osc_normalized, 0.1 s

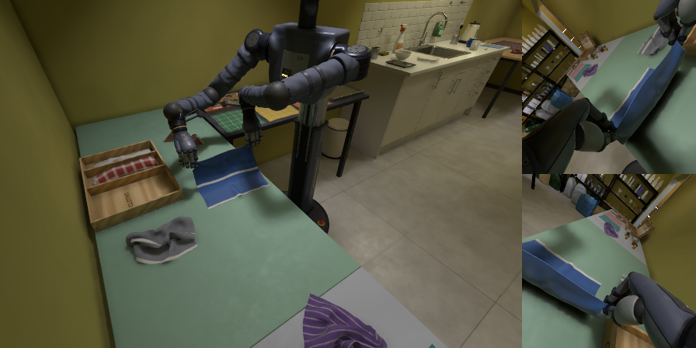R 560 -163 124, 3 10 -99, 36 93 11, 0, tips 13 45 124, 20 51 126, 4 48 125, -12 47 122, -28 49 110. L 311 -79 135, 3 10 -99, -65 -75 -10, 0, tips 14 -42 125, 22 -51 126, 4 -48 125, -13 -47 121, -28 -49 109. Base. Camera 1059 566 732, -63 -48 -61, -62 78 2

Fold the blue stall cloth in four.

[0.000, 0.000, 0.000, 0.000, 0.000, 0.000, 1.00, 0.000, 0.000, 0.000, 0.000, 0.000, 0.000, 0.000, 0.000, 0.000, 0.000, 0.000, 0.000, 0.000, 0.000, 0.000, 0.000, 0.000, 0.000, 0.000, 0.000, 0.000, 0.99, 0.000, 0.000, 0.000, 0.000, 0.000, 0.000, 0.000, 0.000, 0.000, 0.000, 0.000, 0.000, 0.000, 0.000, 0.000, 0.000, 0.000, 0.000]
